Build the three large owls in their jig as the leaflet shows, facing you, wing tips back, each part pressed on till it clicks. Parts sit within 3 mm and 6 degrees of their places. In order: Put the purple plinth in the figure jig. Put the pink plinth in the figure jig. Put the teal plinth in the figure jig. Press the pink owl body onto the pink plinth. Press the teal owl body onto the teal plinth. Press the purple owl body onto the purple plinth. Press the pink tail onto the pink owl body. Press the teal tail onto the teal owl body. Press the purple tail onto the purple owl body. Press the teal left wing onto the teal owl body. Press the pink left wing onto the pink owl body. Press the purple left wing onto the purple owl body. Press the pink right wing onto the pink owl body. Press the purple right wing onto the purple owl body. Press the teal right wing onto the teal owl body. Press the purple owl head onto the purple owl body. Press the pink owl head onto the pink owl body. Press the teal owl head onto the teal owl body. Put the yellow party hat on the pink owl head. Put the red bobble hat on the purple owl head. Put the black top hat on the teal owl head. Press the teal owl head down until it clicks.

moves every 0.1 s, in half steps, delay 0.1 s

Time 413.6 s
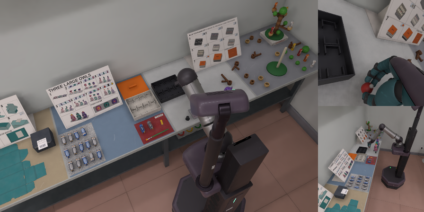C554 R539868544500600500530500595017t515532624i524564625m506564626r490540561l479539555e521745466

Re467508481
hold
Rr500501498l500501498
hold
hold
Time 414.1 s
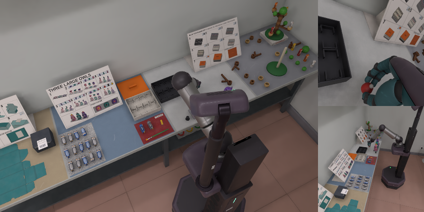C554 R539865544500600500530500595017t515532624i524564625m506563626r491540557l479540552e515746462

R503474498m500494497r499502499l500501499
R508446497
R518410493
R534388491500498500500
R560380486500494500500r500502499l500501500
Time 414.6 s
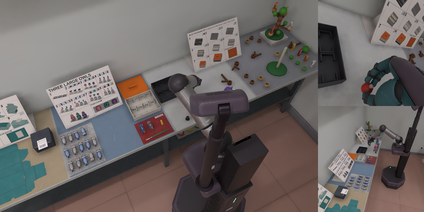C554 R540856543500600500530500596017t515532624i524564625m506563625r490542556l478541551e511745458

R588386482500492500500
R615410475501488502500
R636434471501486502500
R647460470501484502500e662428504
R653478468501484502500e656450506
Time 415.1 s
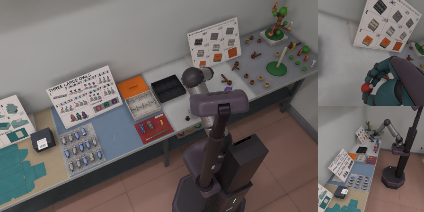C554 R560837539500600501523500597017t515532624i524564625m507563625r490543556l478542551e527728451

R653494465501484502500e640470512
R652500466501484502500
R642508469501486502500
R624514473501488502500m499493498
R588524479503490500500
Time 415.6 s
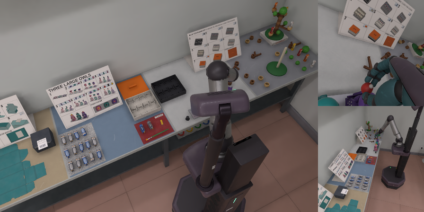C554 R593836533498600501512499599017t515532624i524564625m506563625r490543556l478542551e557722455

R556530486502494499500t501514496i499494498m500493497
R527524492t501515495i499493498m500492496
R509514495t501511497i499495499m500494498
hold
hold
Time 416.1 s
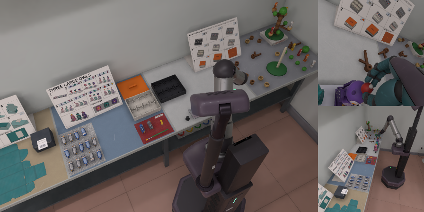C554 R600840531499600501509499600017t515532624i524564625m506563625r490543556l478542551e562724458

Rm500494497
hold
hold
hold
hold
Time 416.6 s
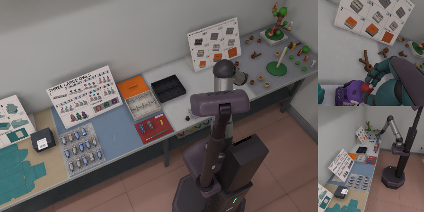C554 R600841531499600501509499600017t515532624i524564625m506563625r490543556l478542551e562724458

hold
R496502498
R495504497
R495508497
R499508498
R502508499
R503506500
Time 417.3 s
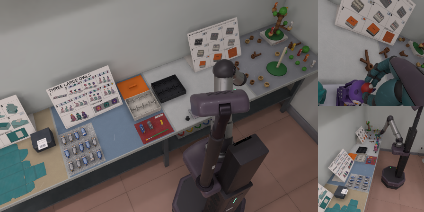C554 R599842531499600501509499600017t515532624i524564625m506563625r490543556l478542551e563725459

R502508499
R500510500
R499512498
R499512498
R500510497t501512497i499494498m500494498
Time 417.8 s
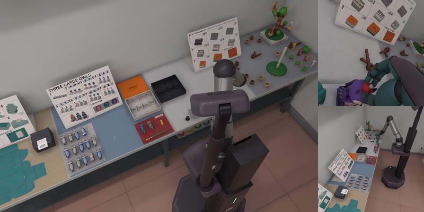C554 R599844531499600501509499600017t515531624i524564625m506563625r490543556l478542551e563725460

R500508497500498500500t501514496m500493498
Rt501515496i499493498
Rt501516495m500492497
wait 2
R500504497t500508498i499496499m500496499
R500500497t500499500i499500500m500500501
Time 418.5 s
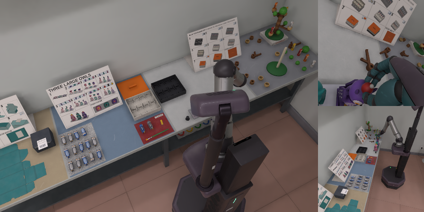C554 R599844531499600502508498600017t515532624i524564625m506563625r490543556l478542551e563726460

R500498497t500498500i500502500m500502500
Rt500496500i500504500m500504500
Rt500489500i500511500m500511500r500499502l500499501
R499496498t500488500i500511500m500512500r500496504l501498505
R500476497t500492500i500506500m500507500r500499505l500499503
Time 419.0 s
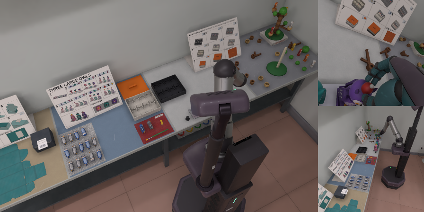C554 R599844531499600501508499600033t515523624i524572625m506571625r490543557l478541552e563726460

R493454495500498500500r500499503l501499506
R469442481500488500500r500501504l501499504
R436446464500472500500
R405462448500458500500r500501503l500500502
R385476438500450500500r500500502l500500501
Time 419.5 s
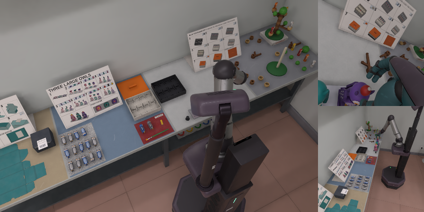C554 R595836529499600501503499600042t515518624i524575625m506575625r490541563l479539558e561721454

R375488433500446500500
R371492431500444500500r500499501
R370496430500442500500r500499501
R370500430500442500500
R370508430499442498500r500499501e480488465
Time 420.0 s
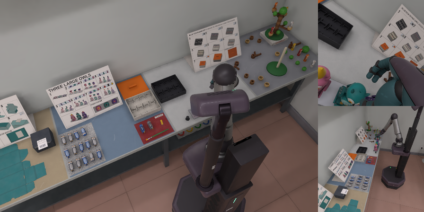C554 R568833515499600501462499593042t515518624i524575625m506575625r490541565l479539559e558713439

R371516431499444498500
R375532433500444500500
R379548435500448500500
R391572441500452500500
R405594448498458501500
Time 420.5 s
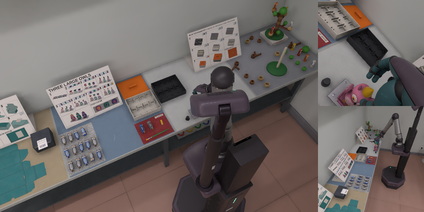C554 R542839502500600501430500571042t515518624i524575625m506575625r490540566l479539559e555714439

R428610460498468501500
R449616471498476501500
R471606482500486500500
R486586488
R495554494
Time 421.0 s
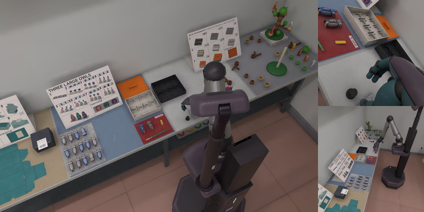C554 R530860495500600499417500556042t515518624i524575625m506575625r490540566l479539559e549726459

hold
R502508499
hold
R502500499
hold
R502508499
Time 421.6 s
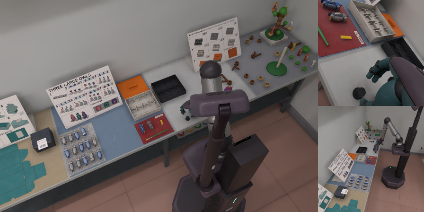C554 R529866494500600500417500556042t515518624i524575625m506575625r490540566l479539559e548729462

R503522500
R501532502
R501534502
R502530499
R502526499
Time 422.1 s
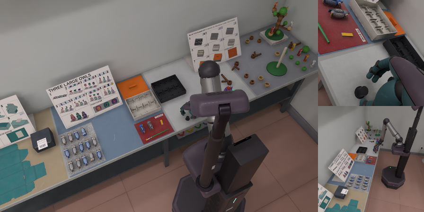C554 R529870495500600500417500556042t515518624i524575625m506575625r490540566l479539559e547732466

R502524499
R500522500
R502518499
hold
R502504499
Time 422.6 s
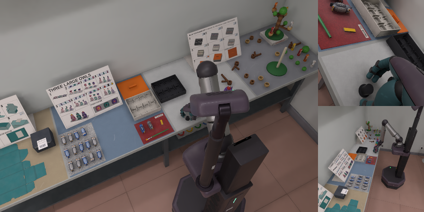C554 R529875495500600500417500556042t515518624i524575625m506575625r490540566l479539559e545737470

hold
hold
Rt500505500i500496500m500495500
hold
Rt500505500i500496500m500495500
Rt500504500i500496500m500495500
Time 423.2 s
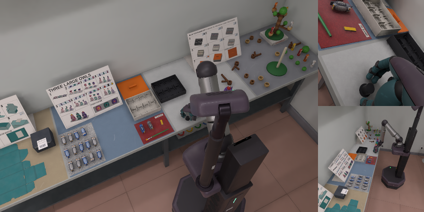C554 R529876495500600500417500556034t515522624i524572625m506571625r490540566l479539559e545738470

Rt500504500i500496500m500495500
Rt500504500i500496500m500495500
Rt500504500i500496500m500495500
Rt500505500i500496500m500495500
Rt500505500i500496500m500495500
